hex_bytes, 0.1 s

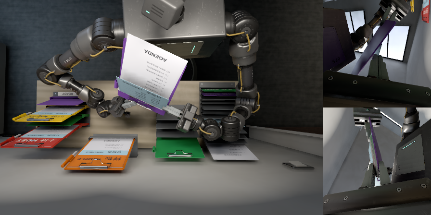R -131 915 58, 77 -62 13, 34 57 75, 12. L 7 849 28, -90 -8 43, -39 -26 -88, 0. Base. Camera 2106, -1 100 4, 100 1 0

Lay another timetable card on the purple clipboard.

800800800800800800FF68038067FF800800800E8B800800800
